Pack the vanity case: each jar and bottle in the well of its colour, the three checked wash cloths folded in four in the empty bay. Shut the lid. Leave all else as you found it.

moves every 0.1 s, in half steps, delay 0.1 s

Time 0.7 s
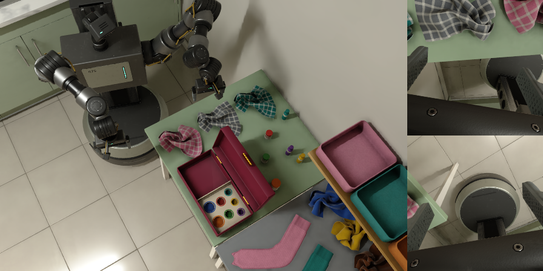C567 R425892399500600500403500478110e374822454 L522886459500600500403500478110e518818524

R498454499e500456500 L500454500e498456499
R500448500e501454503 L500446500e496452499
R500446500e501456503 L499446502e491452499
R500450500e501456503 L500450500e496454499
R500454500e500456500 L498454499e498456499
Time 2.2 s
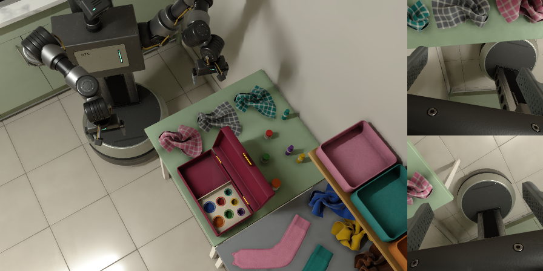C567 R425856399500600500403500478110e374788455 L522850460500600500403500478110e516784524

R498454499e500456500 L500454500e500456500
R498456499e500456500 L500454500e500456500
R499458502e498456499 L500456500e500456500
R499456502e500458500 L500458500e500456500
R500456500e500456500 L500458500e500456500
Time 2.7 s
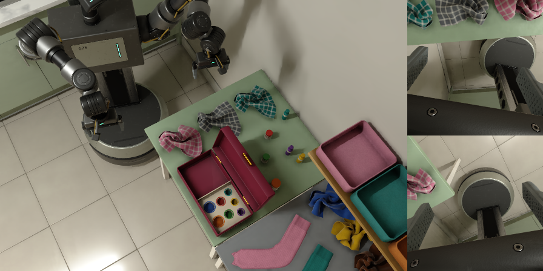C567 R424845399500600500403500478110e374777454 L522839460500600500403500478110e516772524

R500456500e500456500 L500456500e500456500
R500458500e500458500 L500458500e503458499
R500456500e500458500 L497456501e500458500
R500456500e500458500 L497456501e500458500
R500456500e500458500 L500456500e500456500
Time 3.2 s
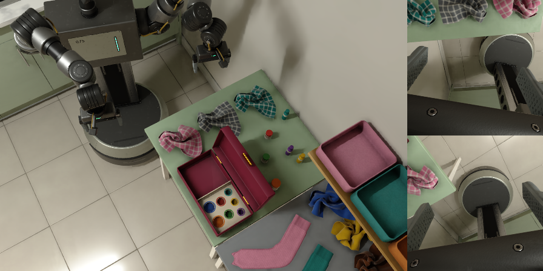C567 R425834399500600500403500478110e374766454 L522828460500600500403500478110e517761524

R500458500e500456500 L500458500e500458500
R500458500e500458500 L500458500e500458500
R500460500e498458499 L500458500e502458501
R499458502e498456499 L500458500e502458501
R497456501e500456500 L500456500e500456500
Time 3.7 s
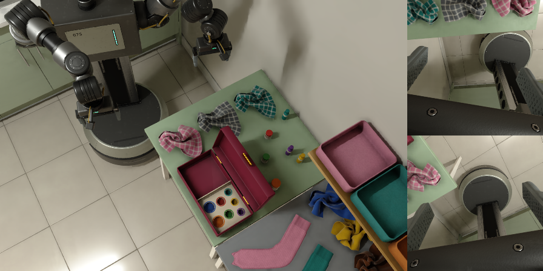C567 R425823399500600500403500478110e374755454 L522817460500600500403500478110e517750524

R498456499e500456500 L499456502e500456500
R500458500e500456500 L499458502e502458501
R500464500e499458497 L498464499e506460502
R500470500e498462496 L500470500e507466500
R500478500e499472497 L500478500e506474499
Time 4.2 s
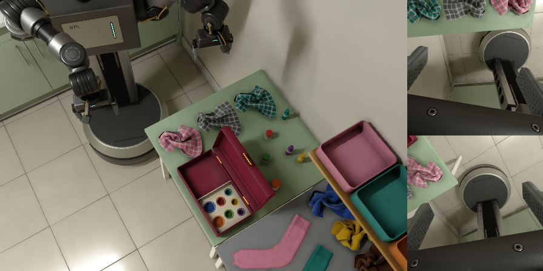C567 R425813399500600500403500478110e374744454 L522806460500600500403500478110e517739524

R500486500e498484499 L500486500e503484499
hold
hold
hold
hold
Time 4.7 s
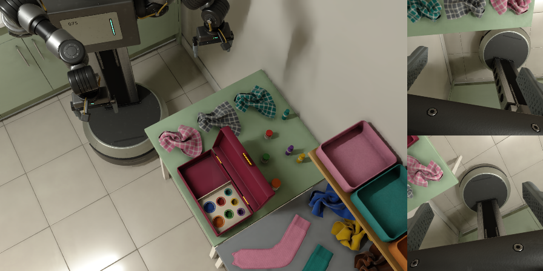C567 R425810399500600500403500478110e374740454 L522803460500600500403500478110e518736524

hold
B500500497
B500500491
B500500485
B500500480
R496500499 L497498498 B500500474
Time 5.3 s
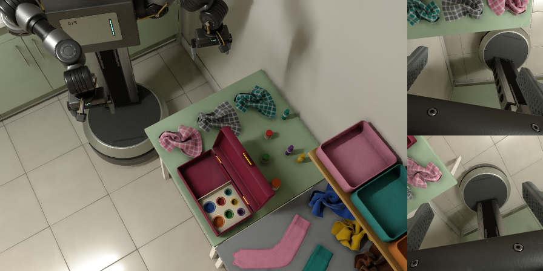C567 R422809399500600500402500480110e372740454 L521803457500600500402500480110e518736522

B500500467
B500500463
B500500458
L498500499 B500500452
B500500447
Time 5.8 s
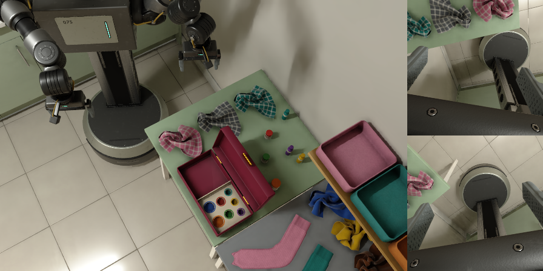C567 R403809397500600500400500494110e363740458 L509803440500600500400500494110e515736507

B500500443
R496500499 B500500440
L497498501 B500500434
B500500431
B500500428
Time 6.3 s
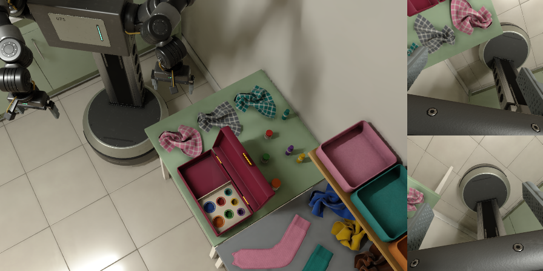C567 R372810399500600500401500516110e348740468 L485803418500600500401500516110e507736482

B500500425
B500500422
R499498502 B500500418
B500500416
B500500416
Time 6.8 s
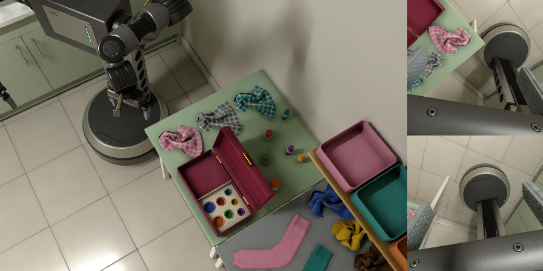C567 R335809412500600500410500544110e332739485 L450803397500600500410500544110e489736453

B500500413
B500500412
B500500414
L499500502 B500500413
B500500411
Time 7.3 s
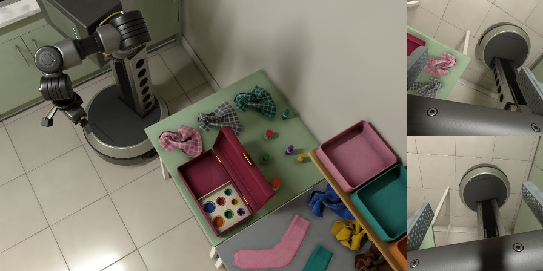C567 R304809435500600500426500568110e320739508 L409803389500600500426500567110e460736429

B500500414
B500500413
B500500416
B500500418
B500500420
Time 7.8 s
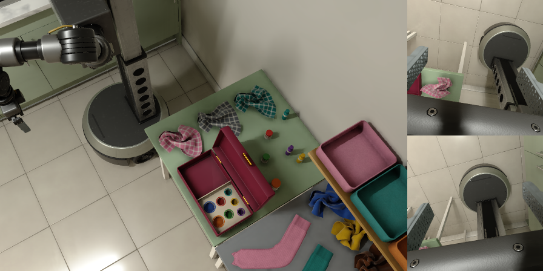C567 R276809474500600500454500589110e317739534 L359803394500600500454500589110e424736415

B500500422
B500500426
B500500429
L503498499 B500500431
B500500435
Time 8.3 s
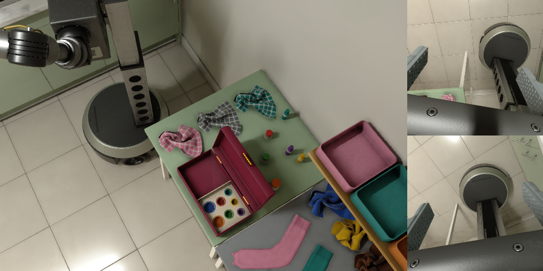C567 R265809510500600500481500598110e321739557 L322803410500600500481500598110e390736412

B500500439
B500500444
R501500498 B500500450
B500500454
B500500460
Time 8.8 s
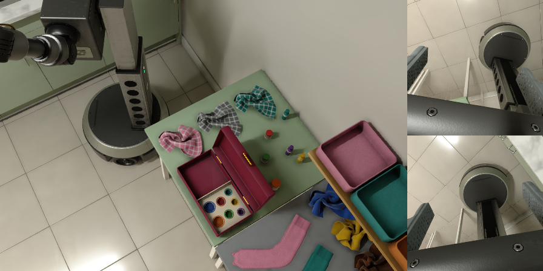C567 R264809538500600500502500600110e328739573 L299803429500600500502500600110e364736417

B500500464
L501500498 B500500470
B500500476
R501500498 B500500481
B500500487
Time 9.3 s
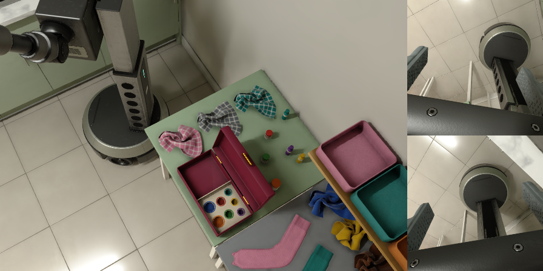C567 R265809554500600500513500599110e334740582 L287803441500600500513500599110e350736422

R501500496 L504500498 B500500493
B497500498
R501498498 L501500498 B488500500
B475500500
B461500501
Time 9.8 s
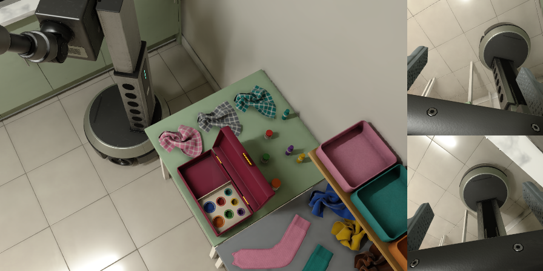C567 R268810556501600500515500599110e337740583 L288804443501600500515500599110e350736423

B450500501
B442500501
B438500500
B439500500
B443500500
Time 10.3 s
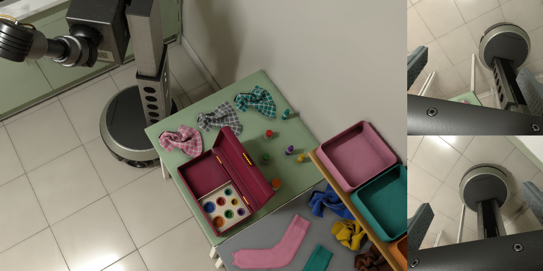C567 R298809551500600500515500599110e364740578 L319803438500600500515500599110e376736419

B448500501
B458500500
B472500500
B486500500
B496500503
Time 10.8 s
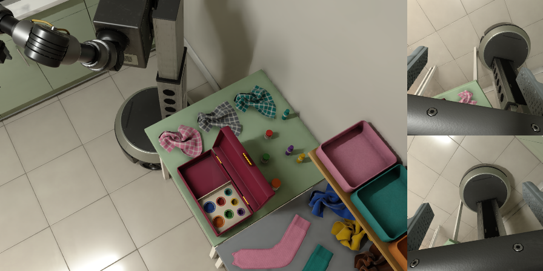C567 R321808547499600500515500599110e388740575 L341803434499600500515500599110e401736415

B500500507
B501500510
B501500510
hold
hold
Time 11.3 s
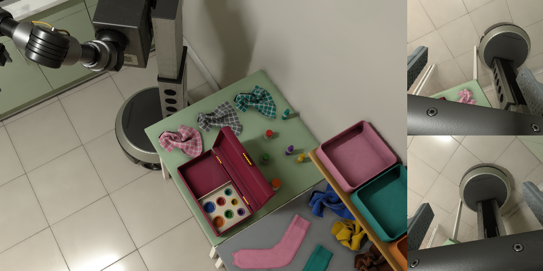C567 R318810544500600500512500599110e388740573 L342803432500600500512500599110e404736414

hold
hold
hold
hold
hold
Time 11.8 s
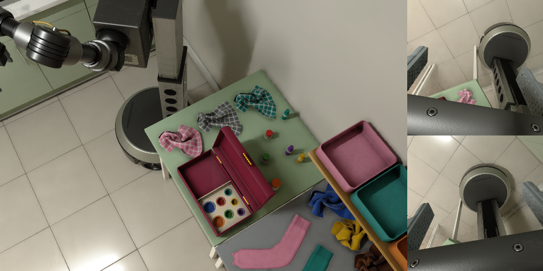C567 R318810544500600500512500599110e387740573 L342803432500600500512500599110e404736414

hold
hold
hold
hold
hold
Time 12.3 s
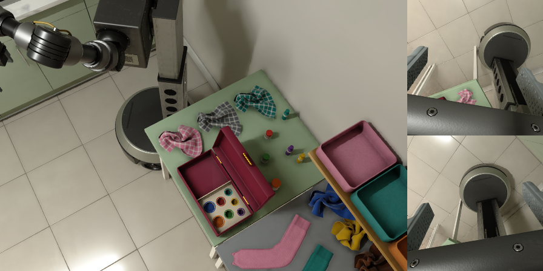C567 R318809544500600500512500599110e387740573 L342803432500600500512500599110e404736414

hold
hold
hold
hold
hold
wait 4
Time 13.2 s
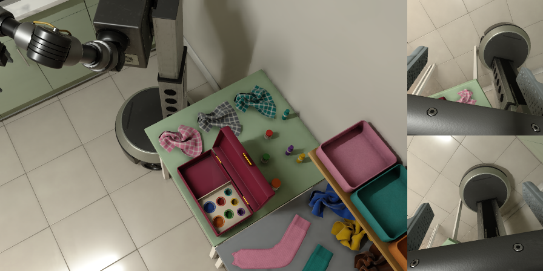C567 R319809544500600500512500599110e387740573 L342803432500600500512500599110e404736414

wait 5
B508500500
B520500500
B528500500
B524500500
B513500500
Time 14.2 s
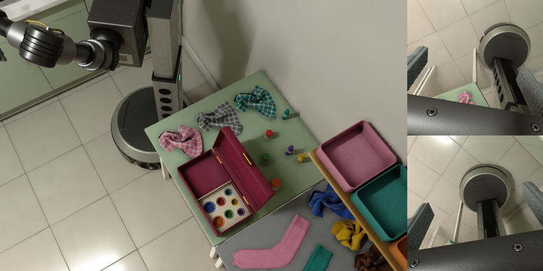C567 R311809545500600500512500599110e381739574 L334803433500600500512500599110e398736414

B503500501
B499500503
B499500506
B499500508
B500500510
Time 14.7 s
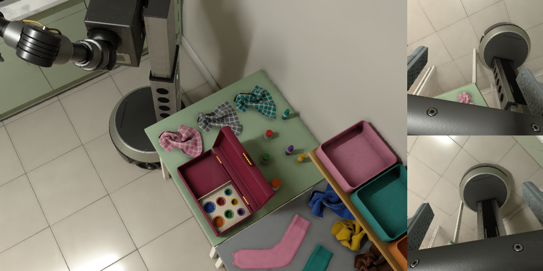C567 R310808544499600500511500599110e377740574 L335802432499600500511500599110e395736415

B501500512
B501500513
B500500515
B499500516
B499500517
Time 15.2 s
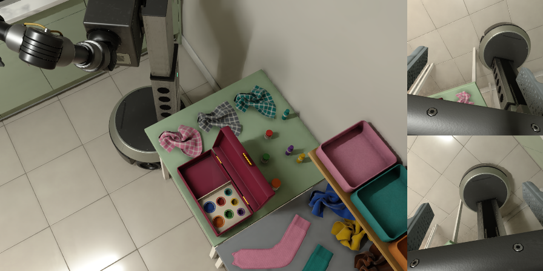C567 R307809538500600500507500600110e375740571 L337803427500600500506500600110e400736413

B500500517
B500500517
B500500517
B500500517
B500500517
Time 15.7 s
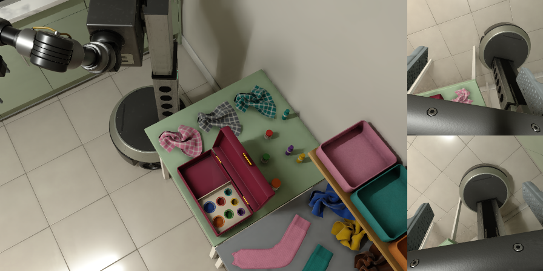C567 R307810530500600500501500600110e372740566 L343804421500600500501500600110e407736410

B500500516
B500500514
B500500513
B500500511
B500500510
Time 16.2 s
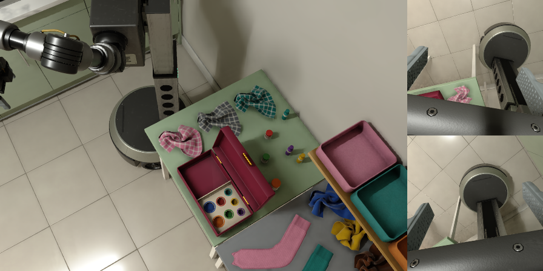C567 R307809522500600500495500600110e370740562 L350803415500600500495500600110e414736408

B500500507
B500500505
B500500503
hold
hold
